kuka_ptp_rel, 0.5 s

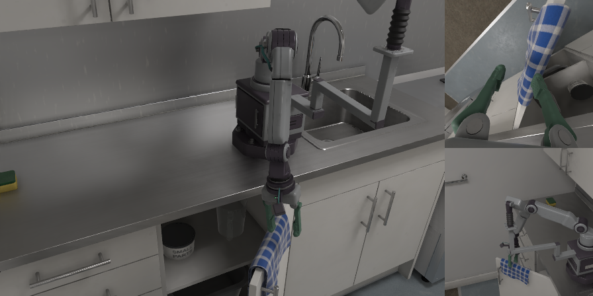R joints -61 67 91 25 21 -2, 198 420 928, -10 13 -99, 62 -76 -16, 50. Camera 685 1048 1616, -38 -77 -51, -90 44 1

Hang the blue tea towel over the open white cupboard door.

PTP_REL {A1 0.27, A2 -16.01, A3 5.71, A4 -9.28, A5 9.71, A6 9.61}
GRIP(92.3)
